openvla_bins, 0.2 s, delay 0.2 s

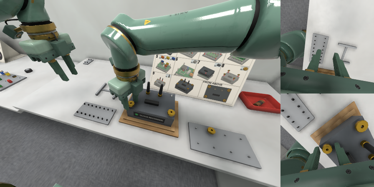R -35 34 351, 1 71 70, 64 -54 54, 39. L -261 -70 344, 0 71 70, 27 -68 69, 32. Base. Camera 1184, 0 -71 -70

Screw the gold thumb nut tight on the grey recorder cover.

128 128 129 129 128 128 70 128 128 128 128 128 128 75 128 128 128
